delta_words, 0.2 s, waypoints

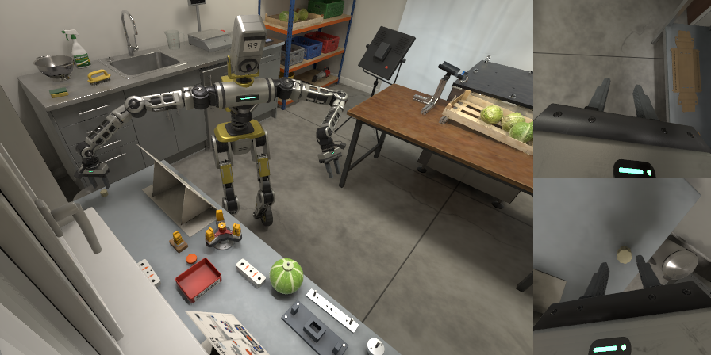R -763 975 1040, 0 100 0, -100 0 2, 48. L 375 905 1101, 33 82 -47, -82 0 -57, 41. Base. Camera 1041, 3 65 76, 100 -4 0

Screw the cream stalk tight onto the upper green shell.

R left 2 down 11 away 1 tipnear 1 L left 1 tipaway 0 B500500500
